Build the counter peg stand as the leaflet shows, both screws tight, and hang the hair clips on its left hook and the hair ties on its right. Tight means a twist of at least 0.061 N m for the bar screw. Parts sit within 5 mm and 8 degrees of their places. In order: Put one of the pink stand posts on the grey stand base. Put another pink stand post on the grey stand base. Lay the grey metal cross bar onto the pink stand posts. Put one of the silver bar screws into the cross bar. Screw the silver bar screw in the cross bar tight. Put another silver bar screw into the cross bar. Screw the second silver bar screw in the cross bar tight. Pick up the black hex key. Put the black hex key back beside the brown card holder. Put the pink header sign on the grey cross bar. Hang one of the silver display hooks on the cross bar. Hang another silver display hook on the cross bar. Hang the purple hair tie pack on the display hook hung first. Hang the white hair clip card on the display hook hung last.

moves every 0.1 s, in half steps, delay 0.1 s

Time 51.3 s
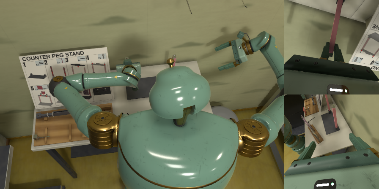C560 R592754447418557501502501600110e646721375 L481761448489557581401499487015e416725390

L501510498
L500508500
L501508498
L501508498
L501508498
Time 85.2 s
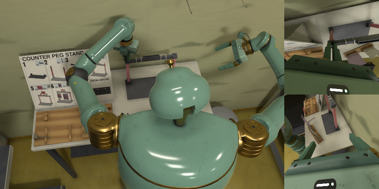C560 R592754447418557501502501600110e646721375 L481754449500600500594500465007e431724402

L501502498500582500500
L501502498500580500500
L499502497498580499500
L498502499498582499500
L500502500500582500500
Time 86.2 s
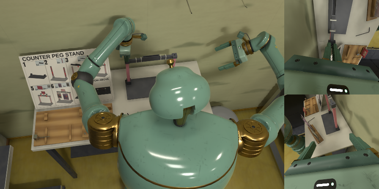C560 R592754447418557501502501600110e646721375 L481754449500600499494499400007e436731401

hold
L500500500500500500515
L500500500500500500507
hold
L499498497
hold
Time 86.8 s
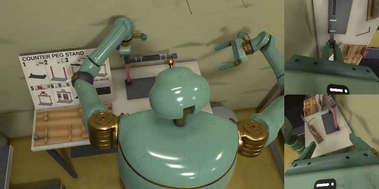C560 R592754447418557501502501600110e646721375 L481754449500600499494499400014e436731401

hold
hold
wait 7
L500498500500486500500
L500498500500462500500
L501500498500444500500
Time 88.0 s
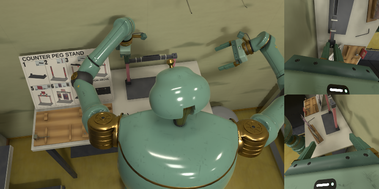C560 R592754447418557501502501600110e646721375 L481754449500600499502499400014e435731401

L501500498500438500500
L500498500500438500500
L500498500500438500500
L500498500502440501500
L499500497502440501500
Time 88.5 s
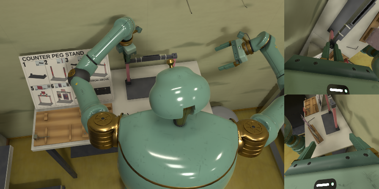C560 R592754447418557501502501600110e646721375 L481754449500600499557499418014e433726402

L499498497500438500500
L501498498500438500500
L500498500501440498500
L501500498501440498500
L499498497500440500500
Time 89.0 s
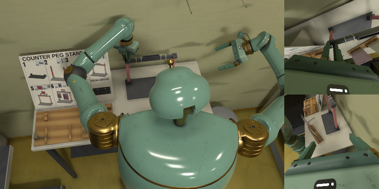C560 R592754447418557501502501600110e646721375 L481754449500600500593500462014e430721402

L499498497500440500500
L500498500500438500500
L500500500500438500500
L500500500500440500500
L500498500500440500500
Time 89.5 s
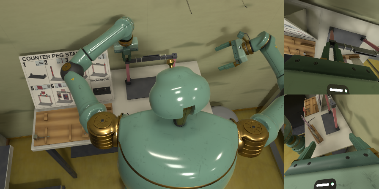C560 R592754447418557501502501600110e646721375 L480754449500600500598500519014e428716402

L499498497500438500500
L499498497500438500500
L501500498500440500500
L500498500500440500500
L500498500500438500500
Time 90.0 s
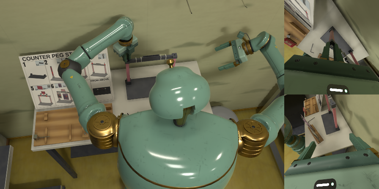C560 R592754447418557501502501600110e646721375 L480754449500600500572500570014e427712402

L501498498500438500500
L499500497500438500500
L498498499500440500500
L500498500500440500500
L500498500500452500500
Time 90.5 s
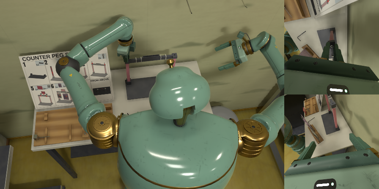C560 R592754447418557501502501600110e646721375 L480754448500600500522500598014e426707401

L501500498500478500500
hold
L501500498500500500500
hold
hold
L498498499
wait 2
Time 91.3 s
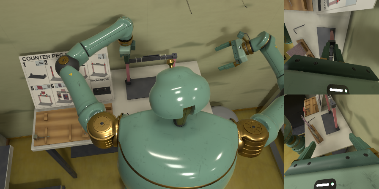C560 R592754447418557501502501600110e646721375 L480754448500600500506500600014e426706401

hold
L501498498500500500486
hold
hold
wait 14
L500500500500518500500
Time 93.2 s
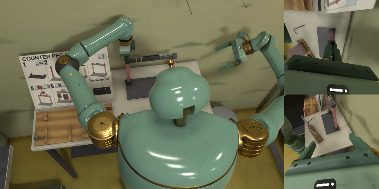C560 R592754447418557501502501600110e646721375 L480754448500600500506500600007e426706401

L500500500500548500500
L501500498500568500500
L501500498500574500500
L501500498500576500500
L500498500500576500500
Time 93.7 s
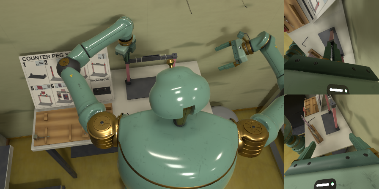C560 R592754447418557501502501600110e646721375 L480754448500600500554500584007e427709402

L500498500500574500500
L501500498501574498500
L501498498501574498500
L501498498500576500500
L500498500500576500500
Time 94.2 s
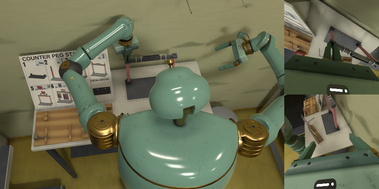C560 R592754447418557501502501600110e646721375 L480754449500600500596500528007e428714402

L500498500500574500500
L501500498500574500500
L501498498500576500500
L501498498500576500500
L501498498500574500500
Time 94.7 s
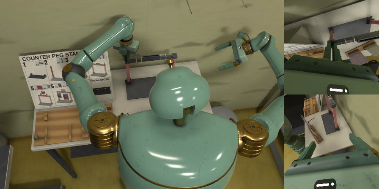C560 R592754447418557501502501600110e646721375 L481754449500600500591500459007e429718402

L501498498501574498500
L501498498501574498500
L501500498500576500500
L501498498500576500500
L501498498500574500500
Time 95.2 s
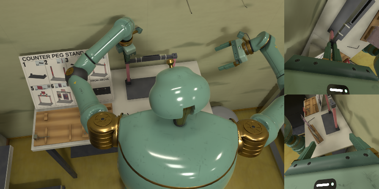C560 R592754447418557501502501600110e646721375 L481754449500600500542500409007e431724402

L501500498500558500500
L501498498500528500500
hold
hold
L500498500500500500514e489476501
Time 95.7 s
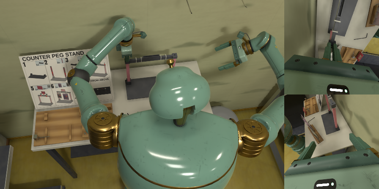C560 R592754447418557501502501600110e646721375 L481754449500600500510500400007e433726402

L500498500500500500507
hold
hold
hold
hold
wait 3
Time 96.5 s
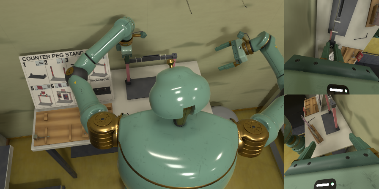C560 R592754447418557501502501600110e646721375 L481754449500600500510500400014e431723402

hold
hold
hold
hold
hold
L501500498500500500486
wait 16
L500500500500500500514
L500500500500500500507
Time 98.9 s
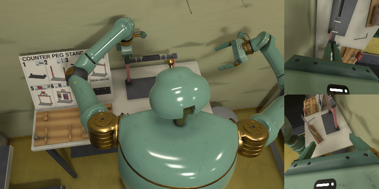C560 R592754447418557501502501600110e646721375 L482754449500600500510500400007e431723402

hold
L501498498
hold
hold
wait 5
L498498499500486500500
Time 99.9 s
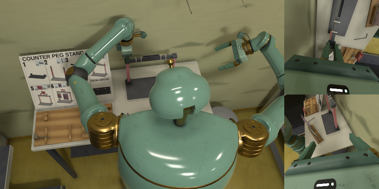C560 R592754447418557501502501600110e646721375 L482754449500600500510500400014e431723402

L498498499500462500500
L499500497500444500500
L501500498500438500500
L501498498500438500500
L500498500500438500500
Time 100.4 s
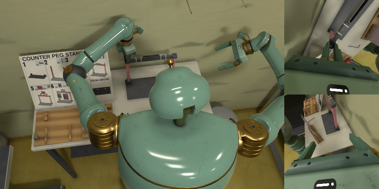C560 R592754447418557501502501600110e646721375 L481754449500600499550500413014e430720402

L500498500502440501500
L501498498502440501500
L501498498500440500500
L501498498501438498500
L499500497500438500500
